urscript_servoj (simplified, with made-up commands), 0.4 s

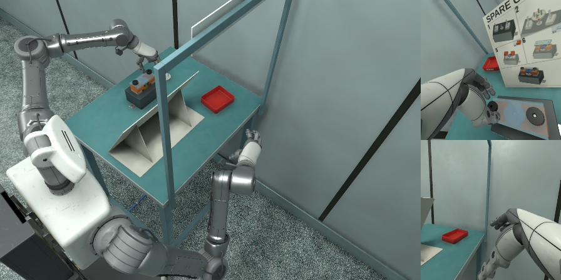R joints 27 24 -3 129 38 -74 41, 644 -168 165, 34 63 -70, 89 2 45, 104, tips 9 -10 133, 25 112 135, 7 113 135, -11 113 131. L joints 75 84 -70 96 112 -53 -21, 672 407 137, 0 0 -100, -70 72 0, 38, tips 14 -23 134, 26 -77 135, 7 -77 135, -11 -44 72. Torso joints 640. Base. Camera -19 -591 1220, 45 39 -80, 70 -71 5
right: servoj([0.4671, 0.4115, -0.0453, 2.2565, 0.6676, -1.2855, 0.7157])
right: rq_move(0)
right: set_thumb([0.009, -0.010, 0.133])
right: set_index([0.025, 0.112, 0.135])
right: set_middle([0.007, 0.113, 0.135])
right: set_ring([-0.011, 0.113, 0.131])
left: servoj([1.3118, 1.4584, -1.2218, 1.6691, 1.9568, -0.9305, -0.3738])
left: rq_move(162)
left: set_thumb([0.014, -0.023, 0.134])
left: set_index([0.026, -0.077, 0.135])
left: set_middle([0.007, -0.077, 0.135])
left: set_ring([-0.011, -0.044, 0.072])
set_torso([0.640])
set_base([0.000, 0.000, 0.0000])

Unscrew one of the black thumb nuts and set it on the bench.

left: servoj([1.3030, 1.4655, -1.2126, 1.6519, 1.9767, -0.9415, -0.4028])
left: rq_move(166)
left: set_thumb([0.014, -0.025, 0.134])
left: set_index([0.026, -0.077, 0.136])
set_base([0.000, 0.000, -0.0007])
